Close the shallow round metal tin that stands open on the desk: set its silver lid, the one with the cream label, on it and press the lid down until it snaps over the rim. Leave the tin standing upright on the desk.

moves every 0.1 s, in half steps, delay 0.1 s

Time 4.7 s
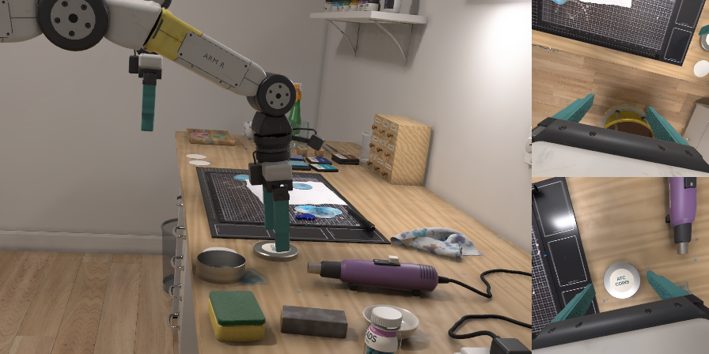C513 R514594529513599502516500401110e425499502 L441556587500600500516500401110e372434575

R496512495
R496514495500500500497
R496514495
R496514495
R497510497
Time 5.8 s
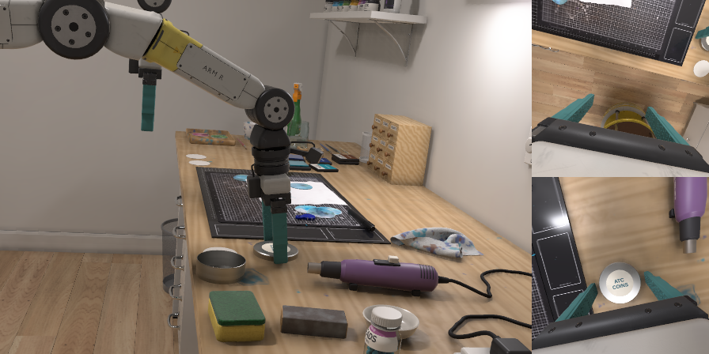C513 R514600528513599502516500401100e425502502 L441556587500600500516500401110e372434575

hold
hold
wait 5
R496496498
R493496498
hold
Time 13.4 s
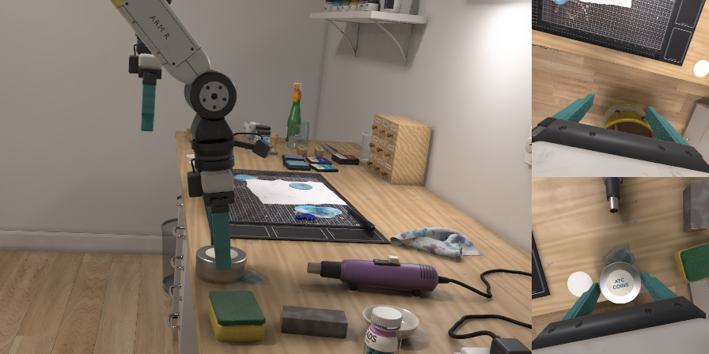C513 R491593497514599503516500401088e416466481 L441556587500600500516500401110e372434575

hold
R497506500
R497508500
hold
hold
R499510498
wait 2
R497512500
hold
R497516500
R494518499
R494518499
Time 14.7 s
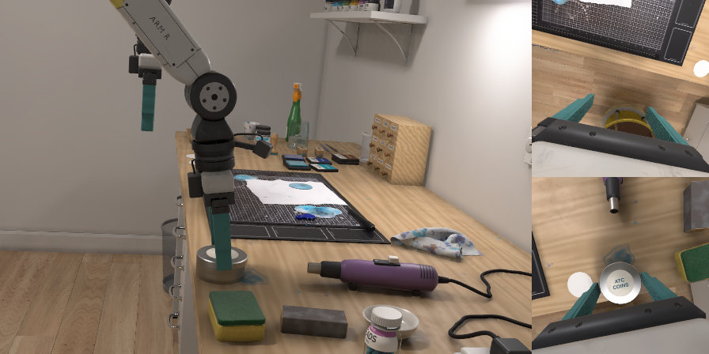C513 R491593497514599503515501401088e416467481 L441556587500600500516500401110e372434575

R494520499
R493520501
R493518501
R493518501
hold
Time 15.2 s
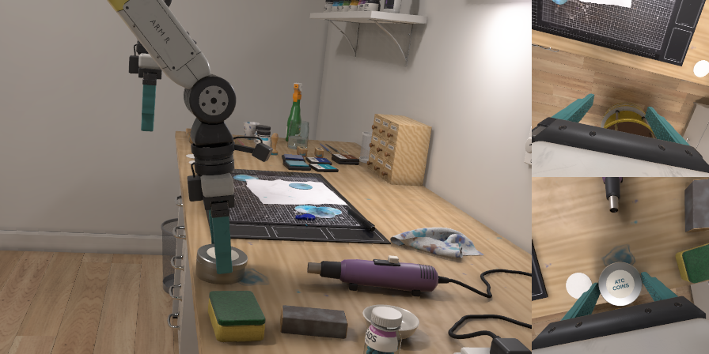C513 R491594497514599502516500401088e417468481 L441556587500600500516500401110e372434575

hold
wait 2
R494508502
R494506502
R494502502
R494498502
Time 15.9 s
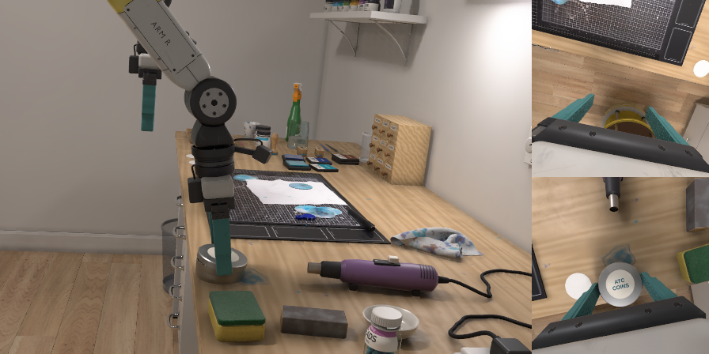C513 R491595497514599502516500401088e417468482 L441556587500600500516500401110e372434575

R494496502
R496496501
R494496499500500497500
hold
R497498500499500498500
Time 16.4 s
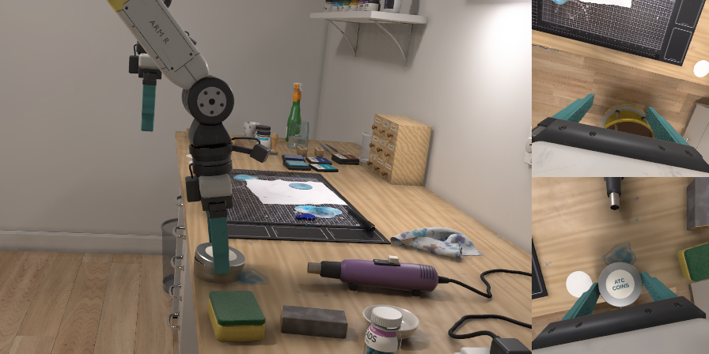C513 R490595497515599503516500401088e416467482 L441556587500600500516500401110e372434575

R497500500499500498500
hold
hold
R497498500
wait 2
R502496499
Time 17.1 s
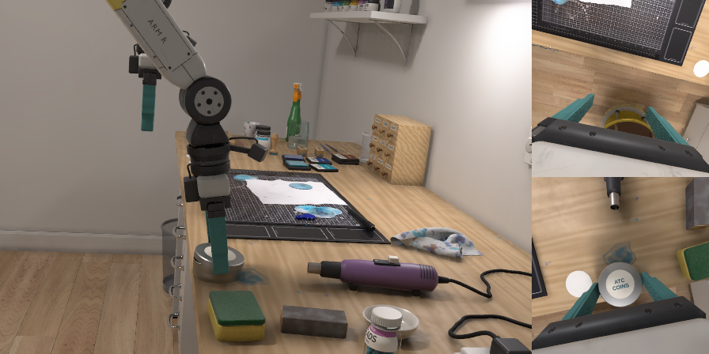C513 R490595497515599502516500401088e416467482 L441556587500600500516500401110e372434575

R503496497
R506496498
R507498497
R506500498
R503502497499500498500
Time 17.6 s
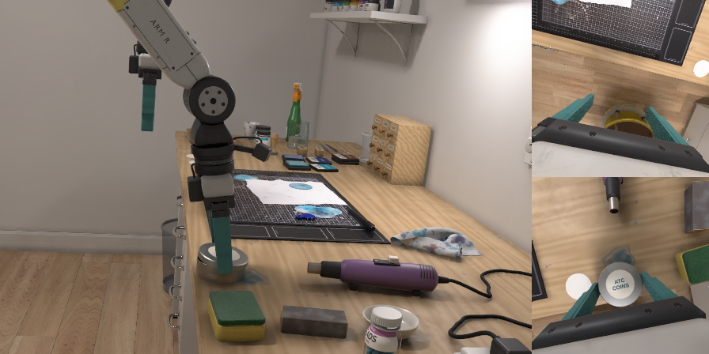C513 R491595497515599502516500401088e416467482 L441556587500600500516500401110e372434575

R500500500499500496500
R497500500499500496500
R497500500498500494500
R497500500498500491500
R498500501498500491500
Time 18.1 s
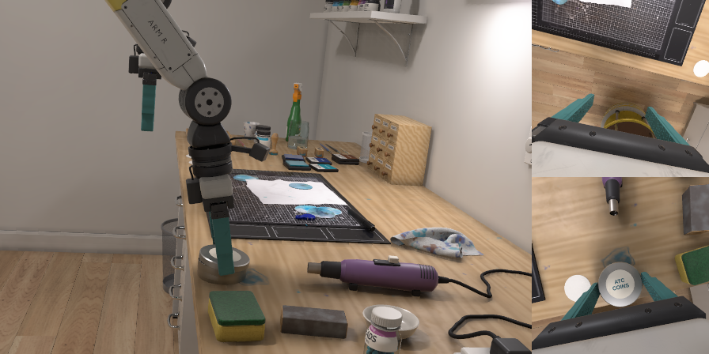C513 R492595497519598501516498401088e416467483 L441556587500600500516500401110e372434575

R500500500498500494500
R500498500499500496500
R500498500499500496500
R500498500
R500496500
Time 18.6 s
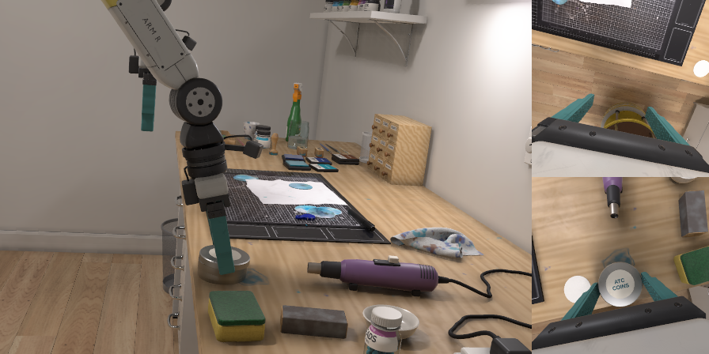C513 R492595497524597500515496401088e415465485 L441556587500600500516500401110e372434575

R499496498
hold
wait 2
R497496500500500503500
R494496499501500504500
hold
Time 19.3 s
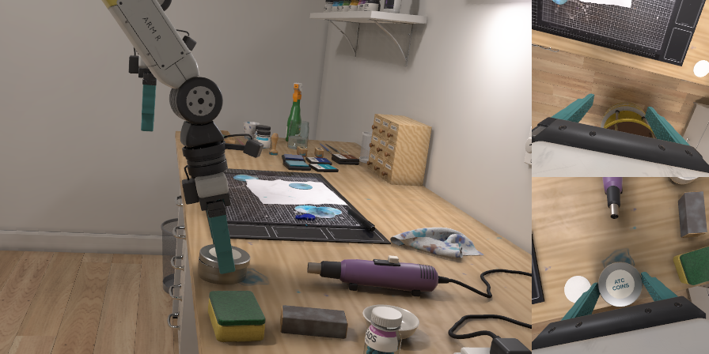C513 R492594497524597500515496401088e415465485 L441556587500600500516500401110e372434575

R494498502503500503500
hold
R494498502
hold
hold
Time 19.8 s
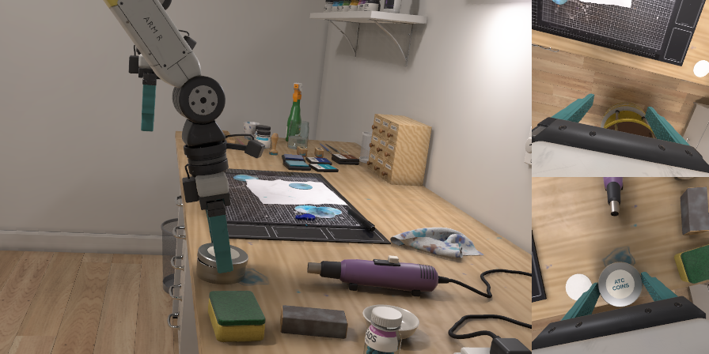C513 R491594497521598501516498401088e415465484 L441556587500600500516500401110e372434575

R497500500
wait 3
R497498500
hold
R496500501499500498500
R496502501
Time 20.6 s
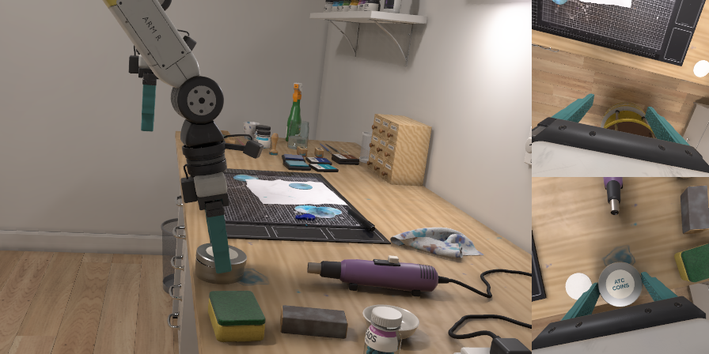C513 R491594497521598501515498401088e415465484 L441556587500600500516500401110e372434575

R496502501499500496500
R496504501499500496500
R494504499499500496500
R494504499499500496500
R494504499499500496500
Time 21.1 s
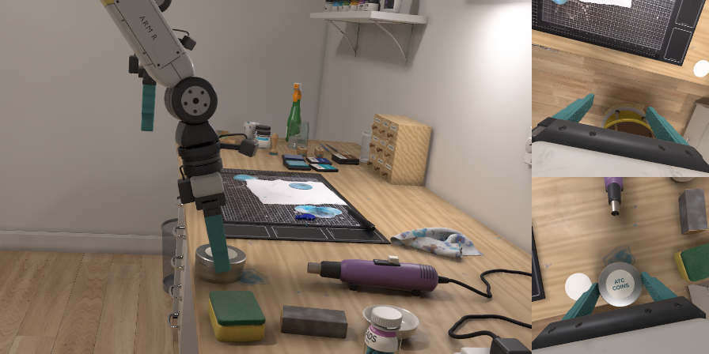C513 R490595497525597500515496401088e414463486 L441556587500600500516500401110e372434575

R496506501499500496500
R496506501499500496500
R497506500497500497500
hold
hold
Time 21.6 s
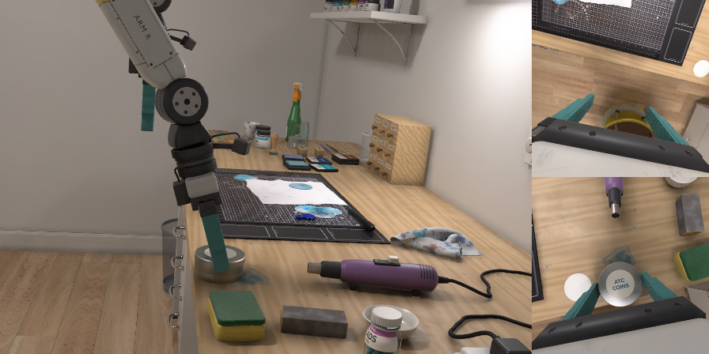C513 R490595497530595498515493401088e413462490 L441556587500600500516500401110e372434575

hold
R496504498
R496502498
R499500498
hold
R499500498500500500514
R499500498500500500513
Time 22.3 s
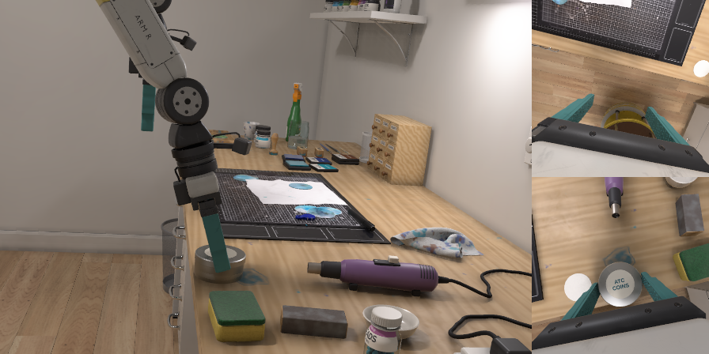C513 R490595497530595498515494401088e413462490 L441556587500600500516500401110e372434575

hold
hold
hold
R497498500
hold
R497494500
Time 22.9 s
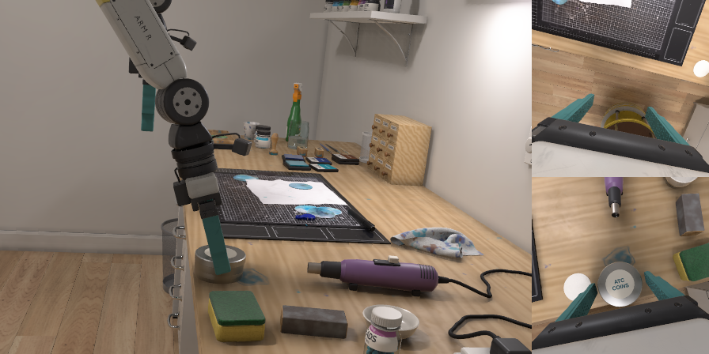C513 R490595497530595498515494401101e413462489 L441556587500600500516500401110e372434575

R497492500
R497486500501500502500
R497480500501500504500
R497476500500500510500
R496478501500500513487
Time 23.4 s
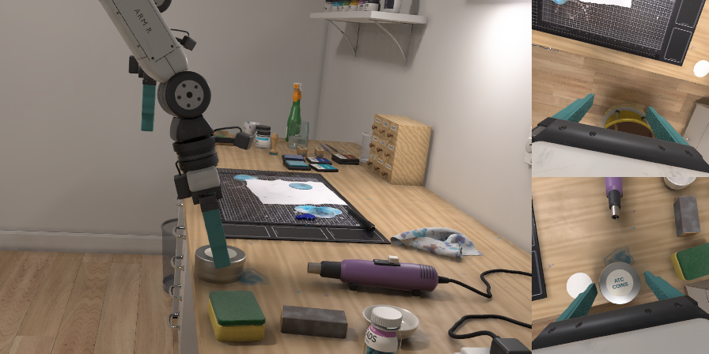C513 R490592497527596499515494401101e412461488 L441556587500600500516500401110e372434575

R496482501501500517500
R494484499502500519460
R494488499501500520500
R497492500501500520460e521532481
R498498501502500519468e520536484
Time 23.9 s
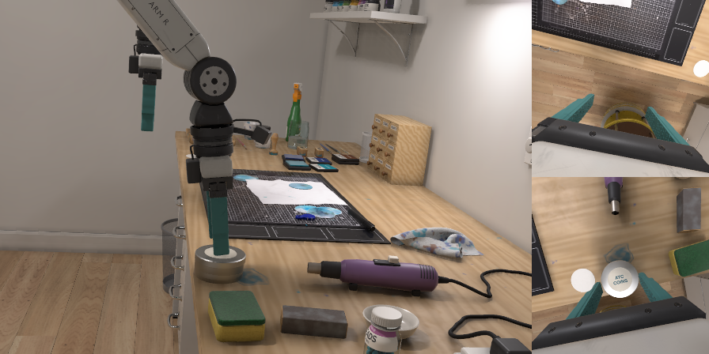C513 R489588497513599499516497401078e414463484 L441556587500600500516500401110e372434575

R497502497501500514500
R496506501500500510500
R496510501501500507500
R497506500
hold
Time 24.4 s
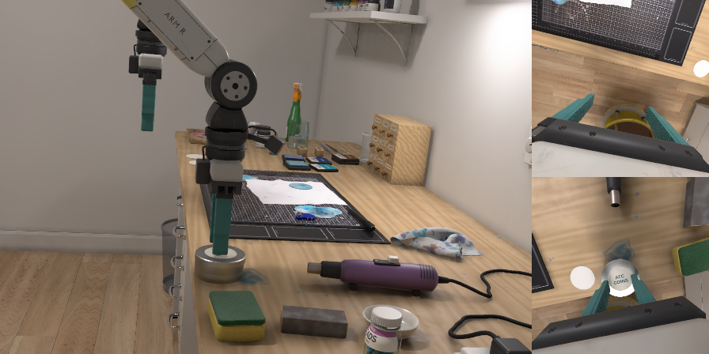C513 R489589497500600500516500401046e418470482 L441556587500600500516500401110e372434575

hold
R498502501
R500504500
R500506500
R497506500
R497506500
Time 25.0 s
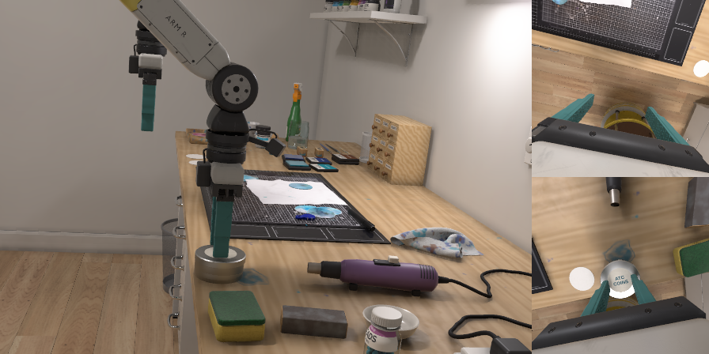C513 R489590497500600500516500401046e418471482 L441556587500600500516500401110e372434575

R497506500
R499508498
R499512498
R500514500
R499518498
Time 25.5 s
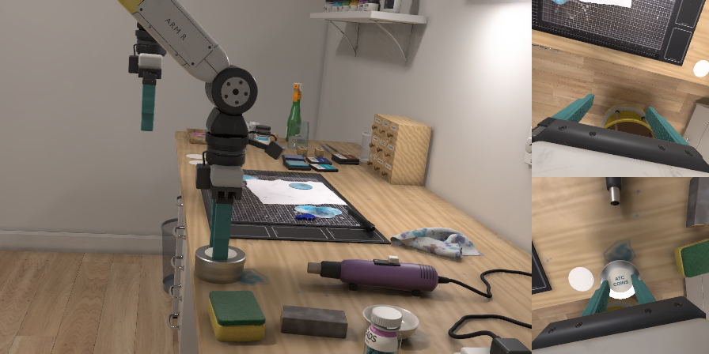C513 R489591497500600500516500401046e418471482 L441556587500600500516500401110e372434575

R499520498
R499522498
R499524498
R497526500
R497528500
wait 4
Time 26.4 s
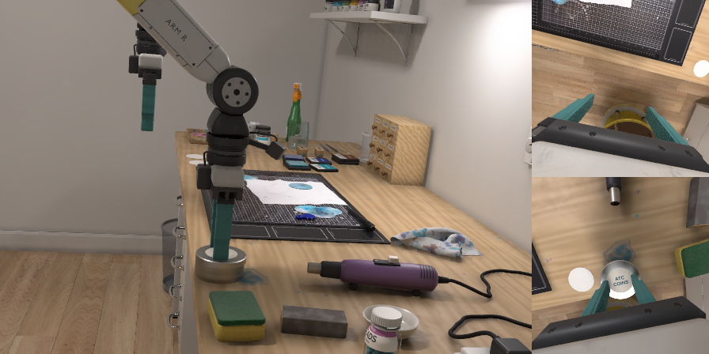C513 R489591498500600500516500401046e419472482 L441556587500600500516500401110e372434575

R494528499
R494526499
R492526499
R492524499
R490524500
hold
R489524499
hold
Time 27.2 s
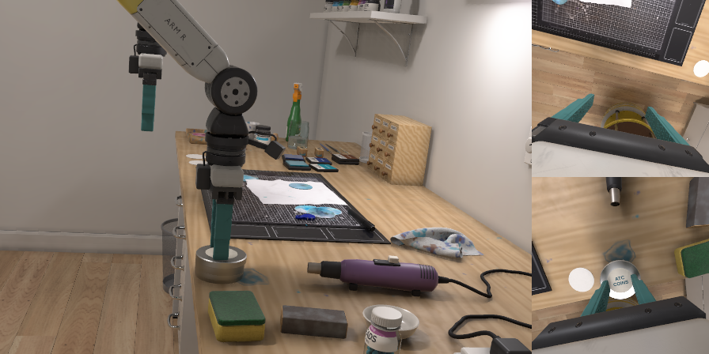C513 R489591498501600500516500401046e419471482 L441556587500600500516500401110e372434575

hold
R489522499
R490520500
R490518500
R489516499
R489514499
R489512499
R489510499
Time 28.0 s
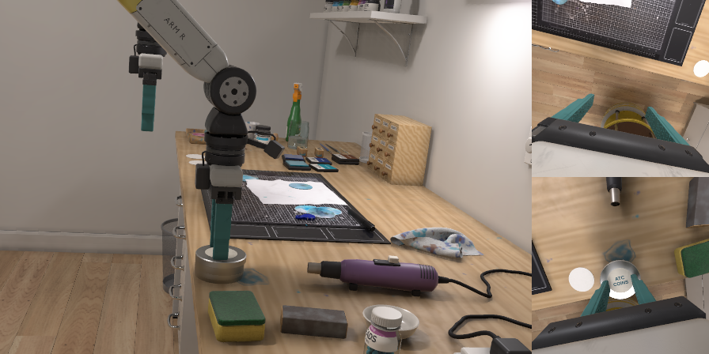C513 R489591498501600500516500401046e418471482 L441556587500600500516500401110e372434575

hold
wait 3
R494506499
R496504501
R498502501
R503502500
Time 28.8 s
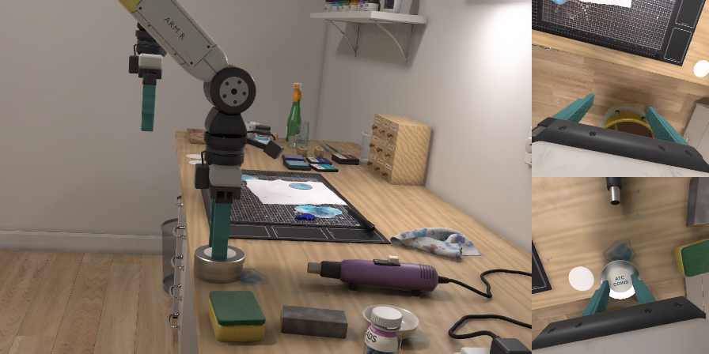C513 R489591498500600500516500401046e418471482 L441556587500600500516500401110e372434575

R504500499
R504498499
R503496500
R500492500
R500486500
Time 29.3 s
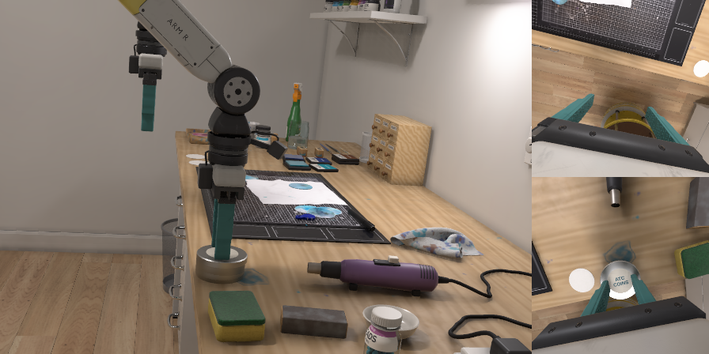C513 R490591498500600500516500401046e419472482 L441556587500600500516500401110e372434575

R499484498500498500514
R497486500500490500500
R497490500500482500531
R497494500500472500500
R497496500500464500540
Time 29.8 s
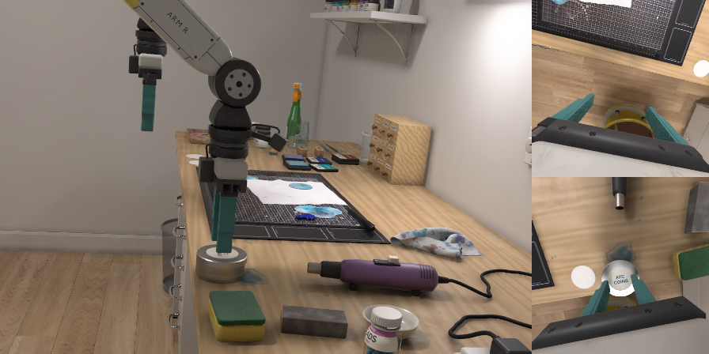C513 R490588498500600500523500403046e418470481 L441556587500600500516500401110e372434575

R497498500500462500527
R500498500500462500524
R500500500500462500500
R498500501500460500500
R497500500500462500500
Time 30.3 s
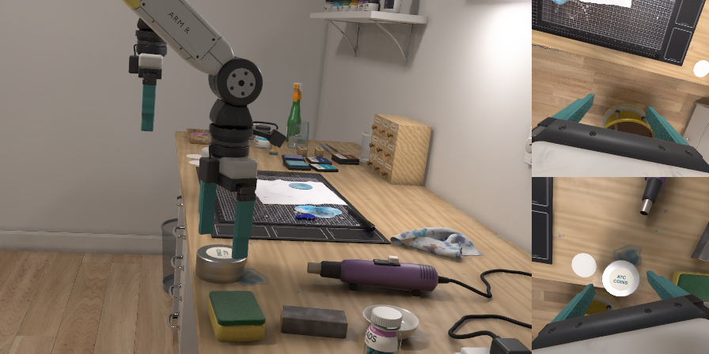C513 R490588498500600500555500417110e418471478 L441556587500600500516500401110e372434575

R499498498500462500500
R498498501500462500500
R498496501499462498500
R497498500500462500500
R496498498500462500500
